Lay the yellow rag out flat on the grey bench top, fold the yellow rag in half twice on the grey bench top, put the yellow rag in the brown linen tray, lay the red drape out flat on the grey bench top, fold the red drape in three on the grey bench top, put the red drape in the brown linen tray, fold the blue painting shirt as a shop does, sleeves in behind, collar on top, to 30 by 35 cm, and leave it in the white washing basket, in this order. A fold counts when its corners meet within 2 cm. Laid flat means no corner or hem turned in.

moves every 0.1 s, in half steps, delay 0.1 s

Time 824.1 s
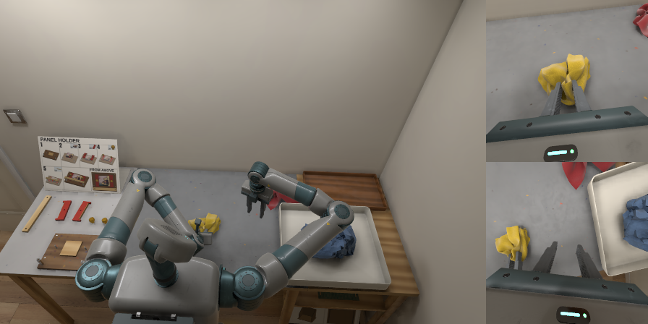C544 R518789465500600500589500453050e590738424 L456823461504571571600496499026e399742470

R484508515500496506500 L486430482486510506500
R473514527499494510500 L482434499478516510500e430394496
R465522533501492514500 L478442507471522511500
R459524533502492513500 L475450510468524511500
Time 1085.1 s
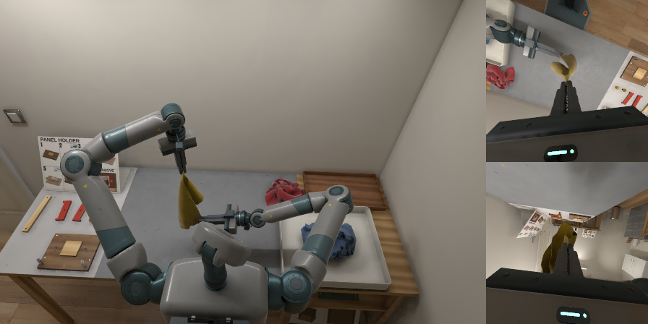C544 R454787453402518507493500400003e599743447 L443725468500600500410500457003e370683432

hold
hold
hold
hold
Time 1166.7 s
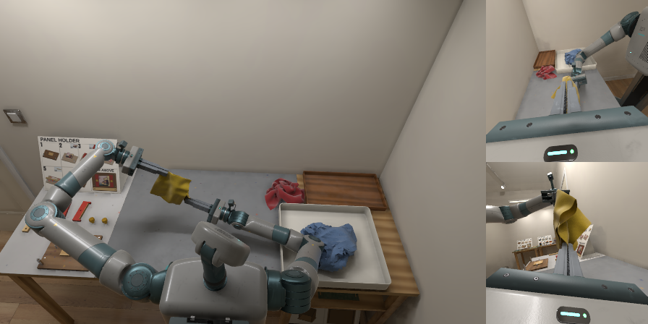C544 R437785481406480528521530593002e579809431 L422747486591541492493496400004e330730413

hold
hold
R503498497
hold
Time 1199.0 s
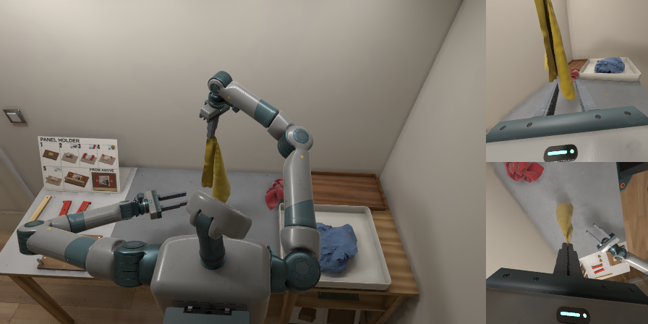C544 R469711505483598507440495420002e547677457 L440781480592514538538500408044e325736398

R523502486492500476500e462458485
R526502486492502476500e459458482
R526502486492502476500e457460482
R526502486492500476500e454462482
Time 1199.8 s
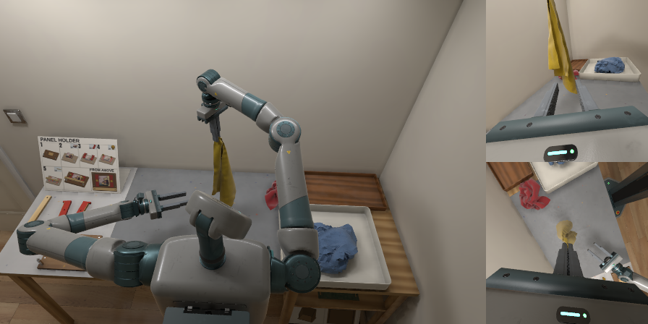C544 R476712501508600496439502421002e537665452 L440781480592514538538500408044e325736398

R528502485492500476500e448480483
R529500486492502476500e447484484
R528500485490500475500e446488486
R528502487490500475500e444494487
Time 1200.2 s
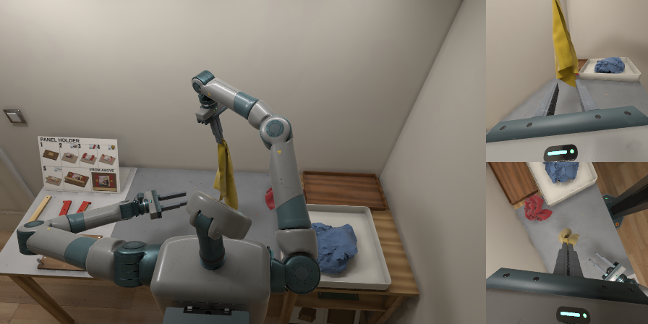C544 R480713499522597490440506420002e528660449 L440781480592514538538500408044e325736398

R526502486492500476500
R521502489493500480500
R517502491495500487500
R511500494497500492500
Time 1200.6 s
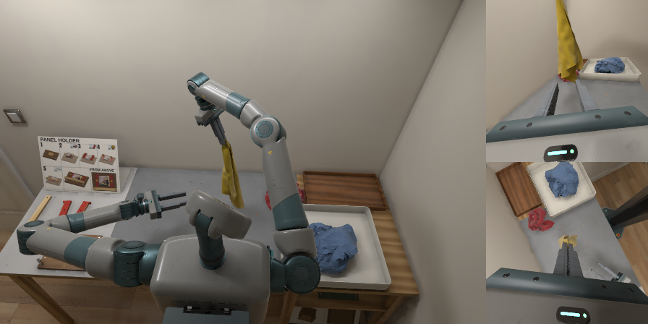C544 R483714498533593486441509420002e522660448 L440781480592514538538500408044e326736398

hold
hold
hold
hold
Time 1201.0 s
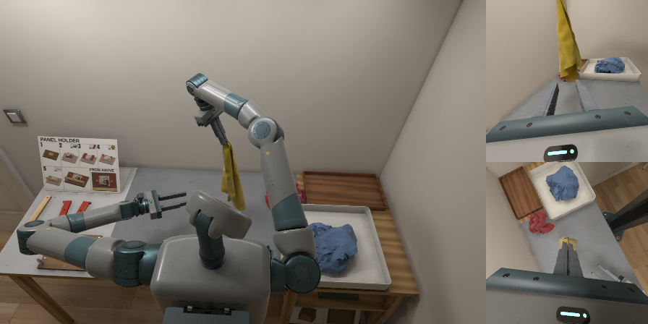C544 R484714498535592485441510420002e521660448 L440781480592514538538500408044e326736398

hold
hold
R504500496
hold
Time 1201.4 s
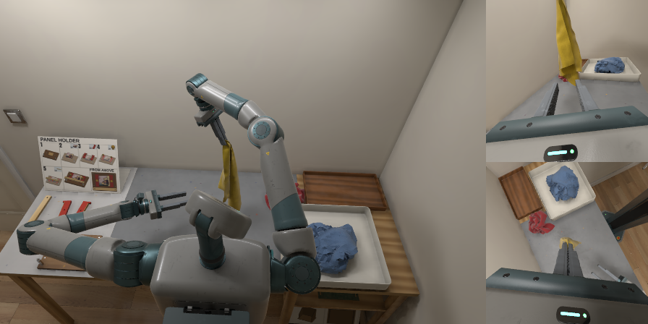C544 R484714498535592485441510420002e521660448 L440781480592514538538500408044e326736398

hold
hold
hold
hold
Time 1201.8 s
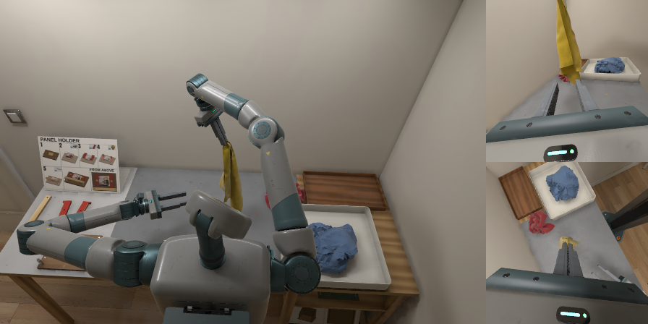C544 R484714498535592485441510420002e522660448 L440781480592514538538500408044e326736398

hold
hold
hold
hold
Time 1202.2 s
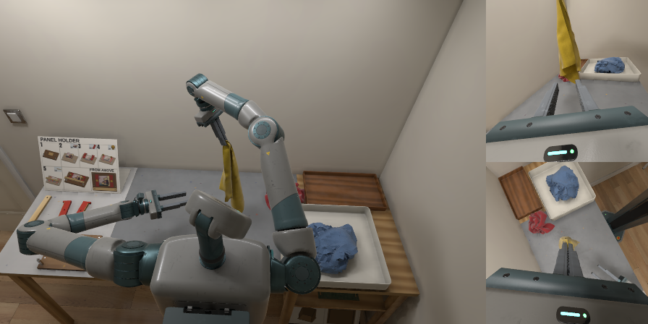C544 R484714498535592485441510420002e522660448 L440781480592514538538500408044e326736398

hold
hold
hold
hold
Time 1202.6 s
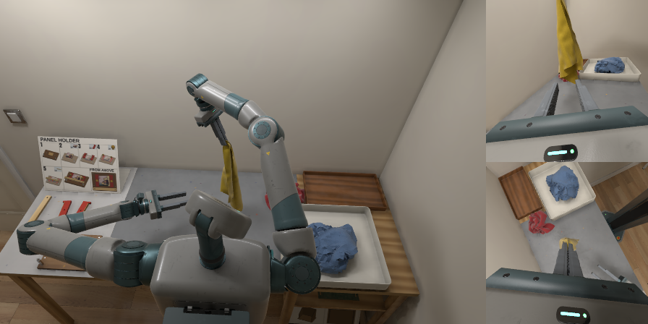C544 R484714498535592485441510420002e522660448 L440781480592514538538500408044e326736398

hold
hold
hold
hold
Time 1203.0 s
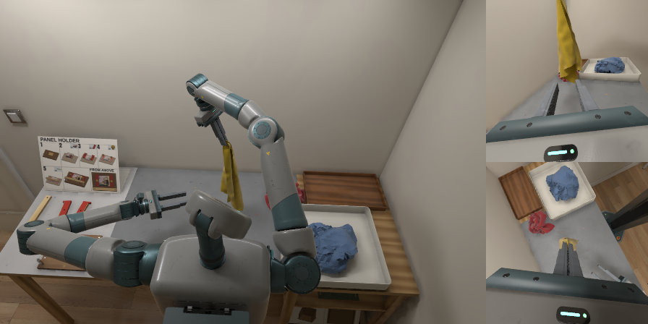C544 R484714498535592485441510420002e522660448 L440781480592514538538500408044e326736398

hold
hold
hold
hold
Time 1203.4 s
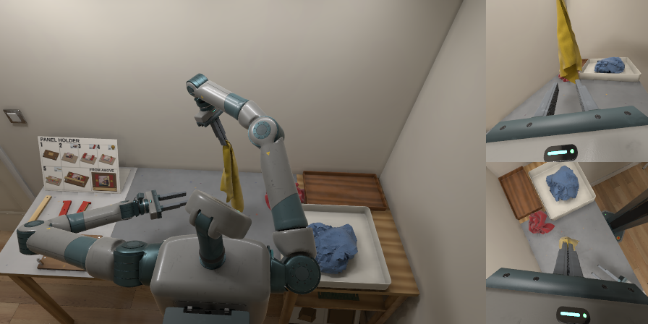C544 R484714498535592485441510420002e522660448 L440781480592514538538500408044e326736398

hold
hold
hold
hold
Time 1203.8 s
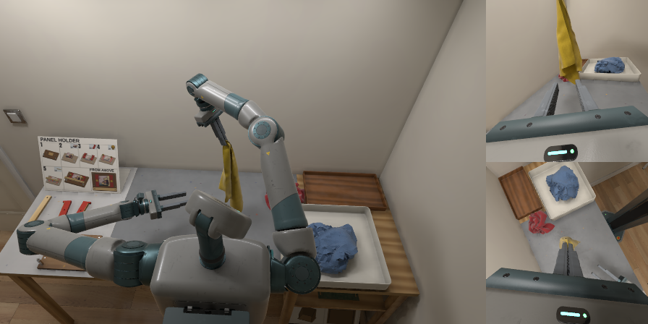C544 R484714498535592485441510420002e522660448 L440781480592514538538500408044e326736398

hold
hold
Re489518498 L503498497500500500486
L511498494500498500500
L522498488500494500500
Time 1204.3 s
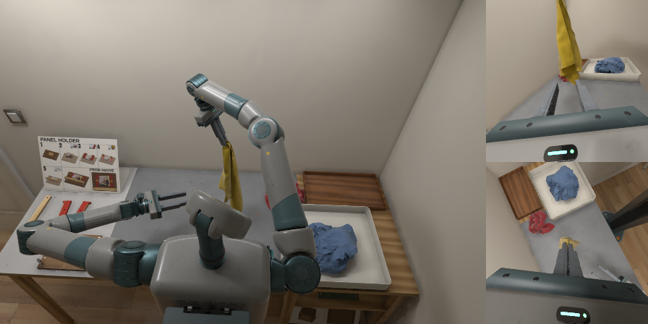C544 R484714498535593485441510420002e521661447 L440781480591514538538500408030e325736398

L539496481500488500500
L555496475501484499500
L568498473501482499500
R504498496 L574500472501482499500
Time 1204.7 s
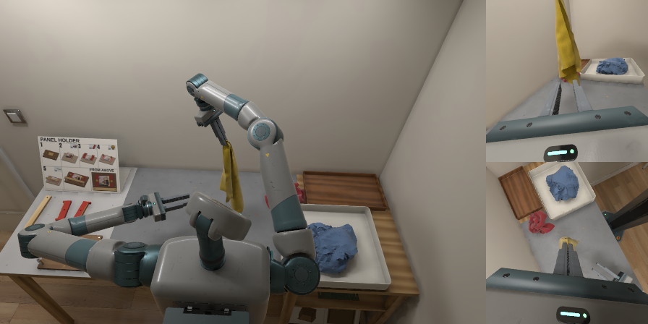C544 R484714498535593485441510420002e521662447 L447781477589514543544500410030e327744395

L574500475501484499500
L574502478501484499500
L570502482501486499500
L569504487501488499500
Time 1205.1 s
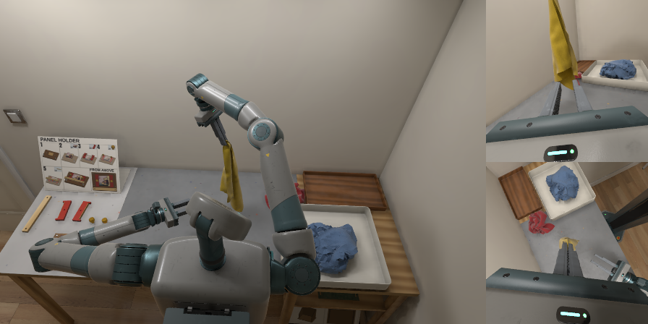C544 R484714498535593485441510420002e521662447 L459782474585513551552500414030e333763391

L570506491501490499500
L575506495
L573506506e566576522
L566506519
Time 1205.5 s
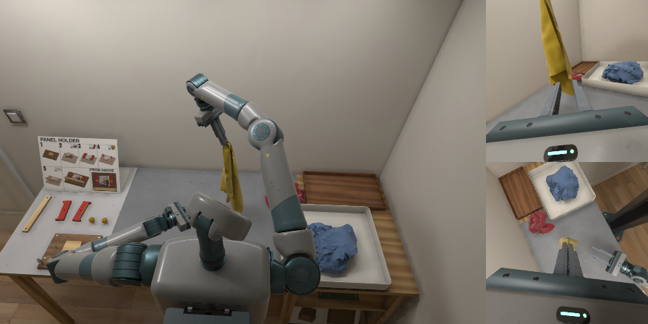C544 R484714498535592485441510420002e521662447 L470783473582512556556500417030e343777392

L552504523
L538502521
L522500512
hold
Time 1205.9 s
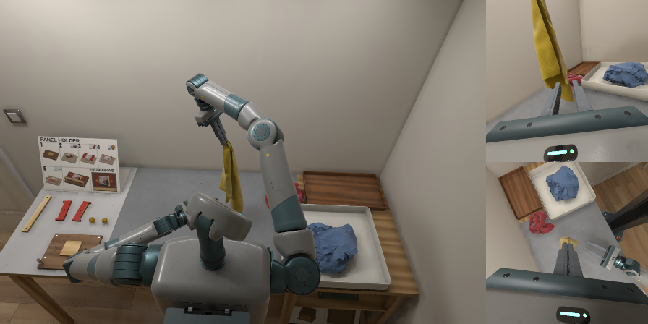C544 R484714498535592485441510420002e521662447 L478784476582512556556500417030e350783396

hold
hold
hold
L506500503
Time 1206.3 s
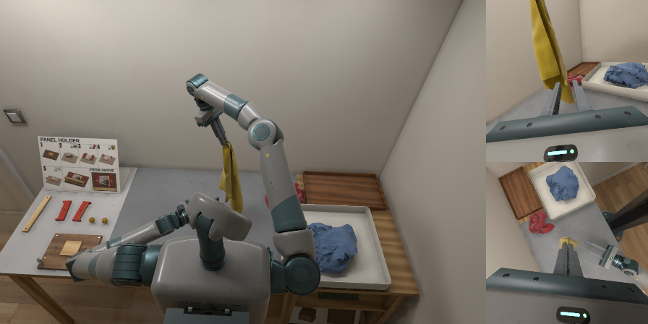C544 R484714498535592485441510420002e521662447 L479784477582512556556500417030e350783397

L510502507
L517504510
L525504514
L531502517500498500500
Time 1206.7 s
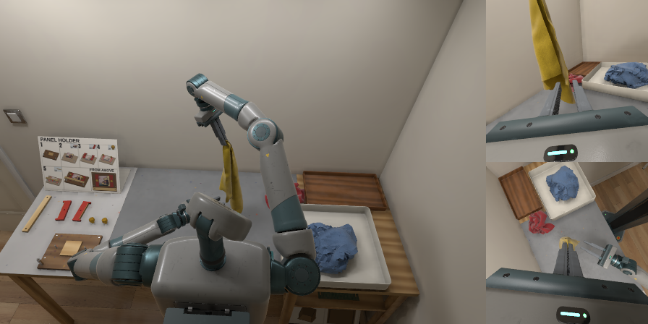C544 R484714498535592485441510420002e521662447 L481784479582512556556500417030e352784399

L532502518e528510531
L532502518
L531502517
L526502513
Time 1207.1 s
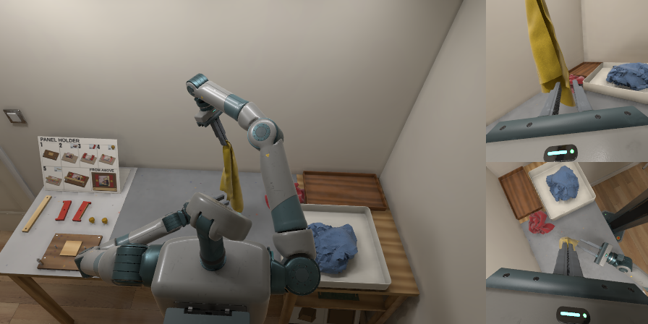C544 R484714498535592485441510420002e521662447 L485785482582512557557500418030e357786403

L519502509
L510500504500500500500
hold
L504498498
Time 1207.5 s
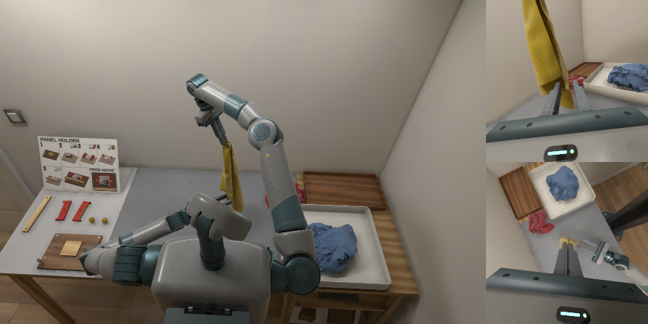C544 R484714498535592485441510420002e521662447 L488786483582512556557500418030e359787405

hold
hold
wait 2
L501498496500500500470
hold
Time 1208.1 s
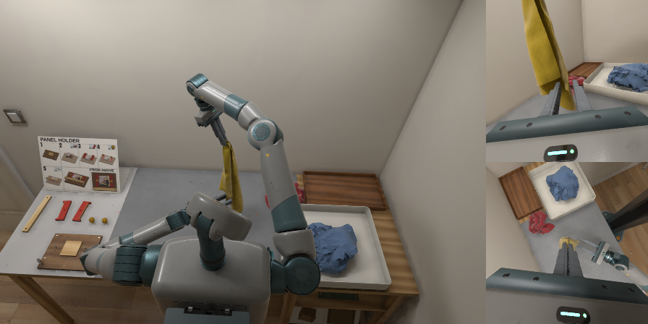C544 R484714498535592485441510420002e521662447 L488786483582512556557500418028e359787405

hold
L501498499
hold
hold
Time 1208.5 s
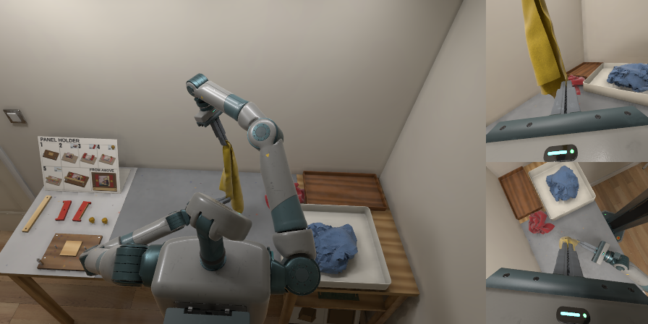C544 R484714498535592485441510420002e521662447 L488786483582512556557500418002e359787405

hold
hold
hold
hold
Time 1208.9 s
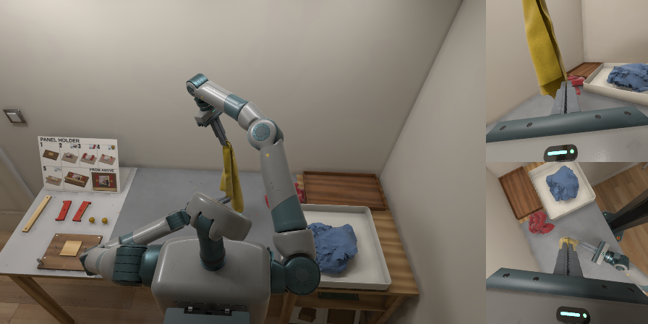C544 R484714498535592485441510420002e521662447 L488786483582512556557500418002e359787405

hold
hold
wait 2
L503498497499506501500
Re493498496 L501498496497512503500
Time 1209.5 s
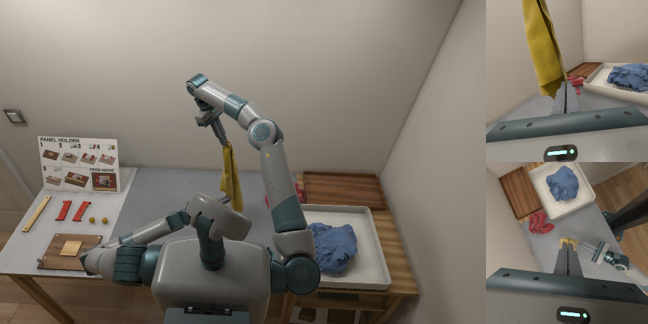C544 R484714498535592485441510420002e521662447 L488786483582512556556499417002e359786405

L498498496495522506500
R504498496501500501500e493492493 L496498496492530509500
L496498499490532508500
R506498497501502501500 L496496499490532508500
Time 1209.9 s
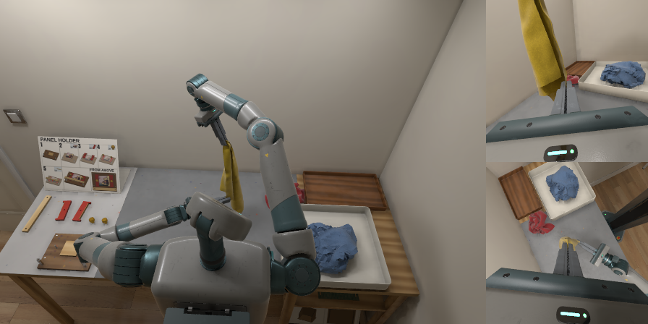C544 R484714498535593486441510420002e521660446 L488785483588516544545498411002e352771417

L494494500490528505500
R506498497501502501500 L494492500490528505500
R506500497501502501500 L494494500490528505500
R504500498501502501500 L496494499487528505500
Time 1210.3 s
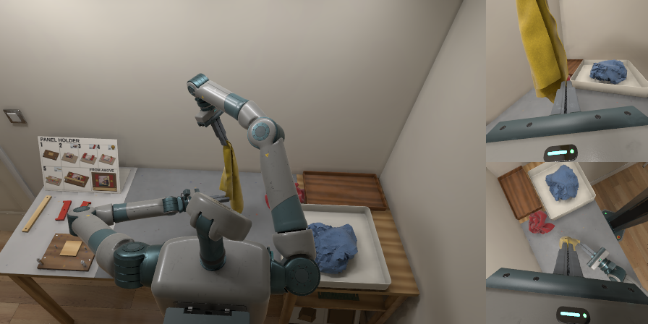C544 R485714498534593486440510421002e521659446 L487785483594520528530494405002e349747431

R506500500503504503500 L494494497485532505500e535346586
R507500501504506504500 L493490496482534505500
R511502502506510505500 L494484492478530510500
R514504505507512507500 L497476489475524515500
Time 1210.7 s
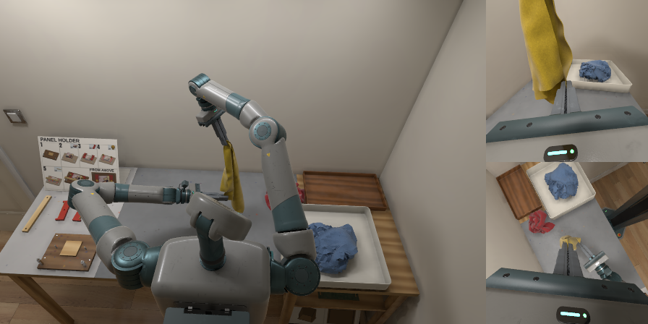C544 R485714498533594487438510422002e523659446 L486784483597522512515487402002e353730441

R516504506509516508500 L499472483471512523500
R515504508509516508500 L500470479470504527500
R513504506509518508500 L500472476472498531500
R512504508509516505500 L500472473472494534500
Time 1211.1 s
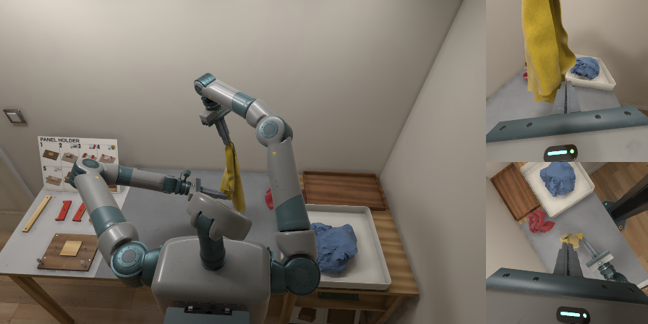C544 R487715500528595488431511428002e528658446 L485780481594534501511473404002e360709448

R512504508509518505500 L500474473473490532500
R512506508509516505500 L500474473475488534500
R513506509507518507500 L500472473475488534500
R513508509507518507500 L499468472475486534500
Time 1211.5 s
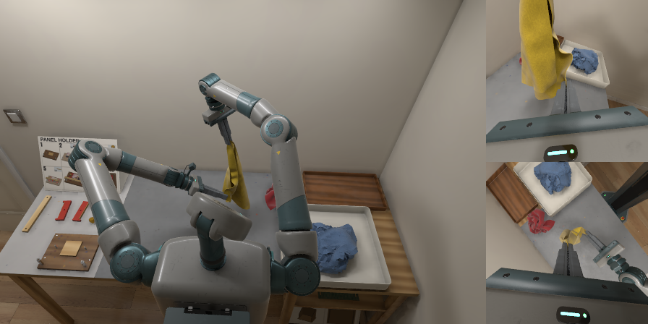C544 R489717502523597490424512436002e532657447 L485775476585553500524461411002e369683449

R515508511507518507500 L500464470475484534500e572376489
R515512511509520508500 L504462469476482532500e561392483
R515512513509520508500 L507458466477480531500e559404480
R516514515509520508500 L508458464477478531500e563406476
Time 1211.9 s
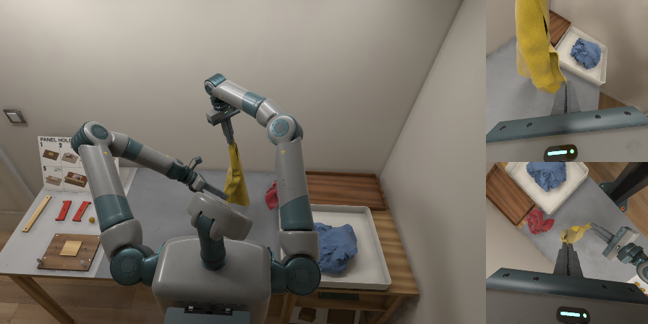C544 R491718504519598492418512444002e536657447 L485770472576565499537456418002e377668448

R519514517507520507500 L511456464479476529500e568406473
R522516517507522507500 L515456462479476529500e575408468
R522518517506522508500 L517454464479474529500e579410464
R521520516506522508500 L517454464479474529500
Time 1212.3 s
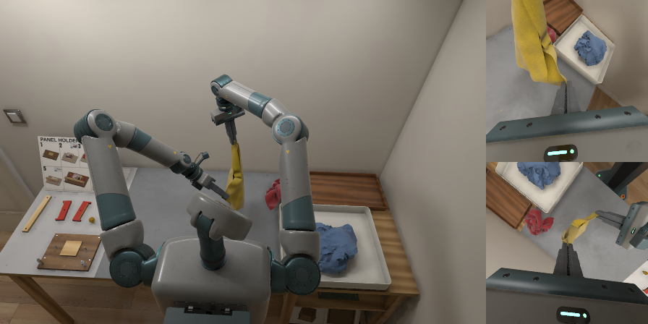C544 R494722508514599494411510456002e542658448 L487762466562578499556454431002e391649441

R519518515506522508500 L515452465480472528500e587414452
R519518515507522507500 L517454464481470526500
R518518513506522505500 L517454461483470528500e595420443
R518518513506522505500 L516456458484470529500
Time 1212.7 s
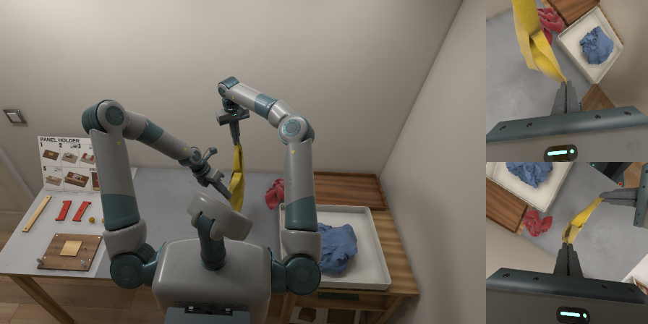C544 R496725510510599496406508467002e545659448 L489756461551586499571457444002e401637435

R518520513505522507500 L519456458486470528500
R518522513505522507500 L522458458486470528500
R516524512505524507500 L524458459487470526500e603448426
R515524511505524507500 L524458459489468527500e596456427
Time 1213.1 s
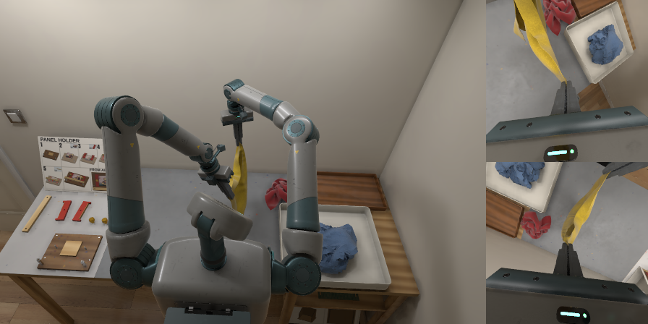C544 R499728513506600497402505479002e549660449 L492749455537593500585466461002e418624423

R513526509505524507500 L525458458490468526500e589464429
R512526511505524507500 L525458455491468527500e583470432
R512526511503524506500 L525458452491468527500e578476435
R512528511503524506500 L523458456493468526500e571482440
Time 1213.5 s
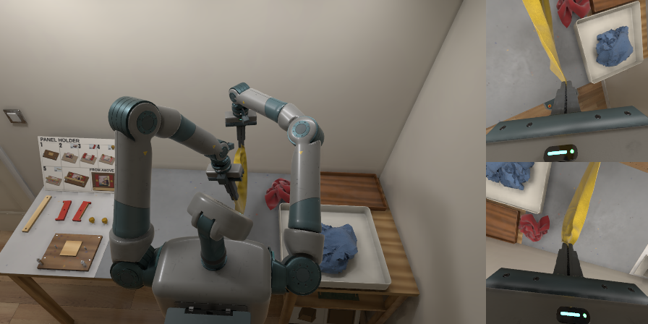C544 R502733515502600499400502494002e554662449 L497741447521598500596479481002e436616406

R510522509502520504500 L521466465494472522500e554490455
R509516505503516503500 L516474477497480516500e537496474
L508484485499488510500
R500502500
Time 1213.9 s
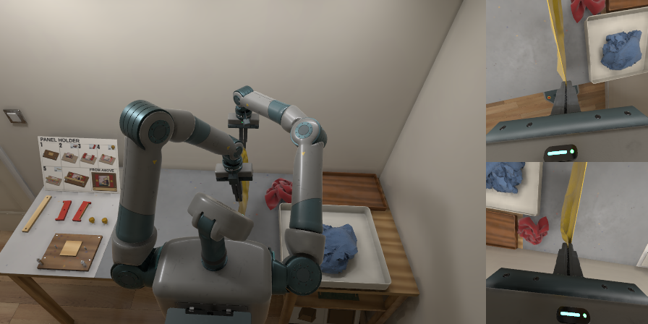C544 R503736516500600500400500503002e556663450 L500737443511599500599489494002e443614400

L498496493499498501500
hold
hold
L500500497
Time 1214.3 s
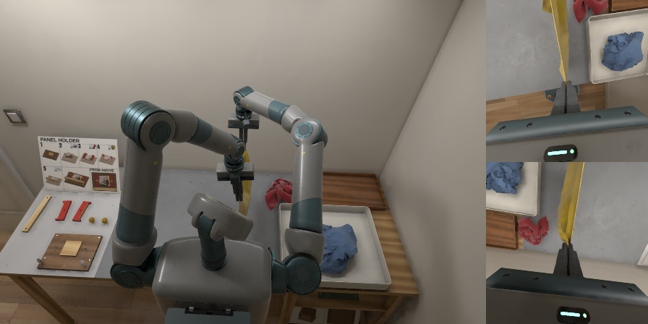C544 R503737517500600500400500504002e556663450 L500736443510599499599490495002e444614399

hold
hold
hold
hold
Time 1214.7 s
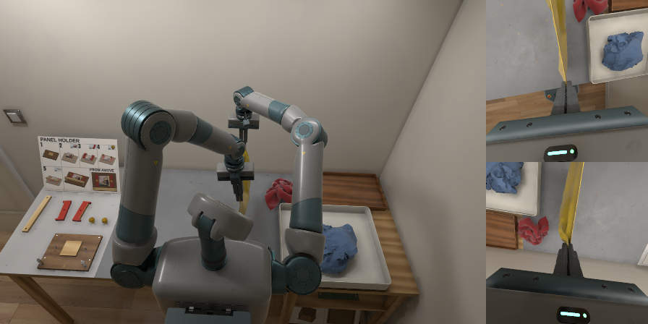C544 R503737517500600500400500504002e556663450 L500737443510599499599490495002e444614399

hold
hold
hold
hold
